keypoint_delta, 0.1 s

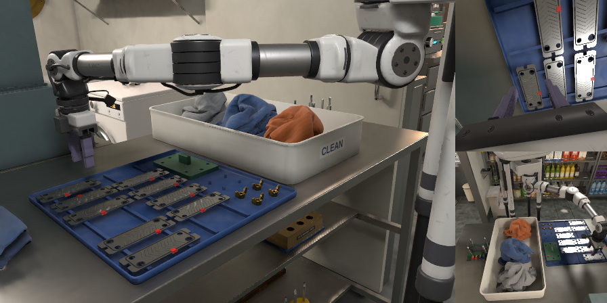R -359 319 883, 0 100 0, 71 0 -70, 56. Base. Camera 403, -1 33 94, 100 3 0

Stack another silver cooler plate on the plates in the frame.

R471518481499499499499500499 B500500500
